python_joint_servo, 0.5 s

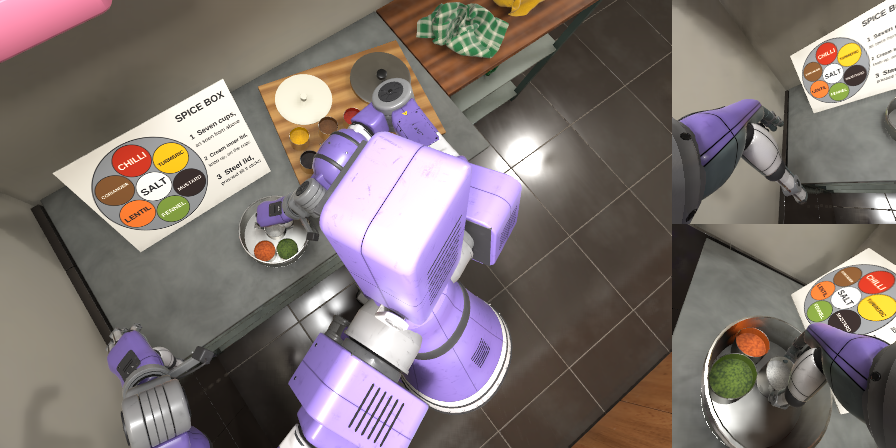R joints 92 42 -93 128 -150 66 -119, 413 -22 51, 0 0 -100, 83 56 0, 34, tips 14 13 124, 16 79 126, 6 45 63, -10 43 56. L joints 48 83 14 134 84 -93 42, 391 317 325, 0 0 -100, -100 0 0, 96, tips 15 12 123, 21 -106 124, 4 -106 125, -13 -107 122. Torso joints 407. Base. Camera 180 131 1060, 9 -24 -97, -84 -54 5
right.servo_j([1.608, 0.730, -1.621, 2.233, -2.616, 1.144, -2.070])
right.gripper.move(0.034)
right.move_thumb(0.014, 0.013, 0.124)
right.move_index(0.016, 0.079, 0.126)
right.move_middle(0.006, 0.045, 0.063)
right.move_ring(-0.010, 0.043, 0.056)
left.servo_j([0.846, 1.452, 0.251, 2.339, 1.460, -1.620, 0.734])
left.gripper.move(0.096)
left.move_thumb(0.015, 0.012, 0.123)
left.move_index(0.021, -0.106, 0.124)
left.move_middle(0.004, -0.106, 0.125)
left.move_ring(-0.013, -0.107, 0.122)
torso.move(0.407)
base.move(0.000, 0.000, 0.000)

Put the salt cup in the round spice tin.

right.servo_j([1.596, 0.713, -1.625, 2.232, -2.636, 1.156, -2.057])
right.gripper.move(0.019)
right.move_thumb(0.016, 0.024, 0.123)
right.move_index(0.016, 0.068, 0.125)
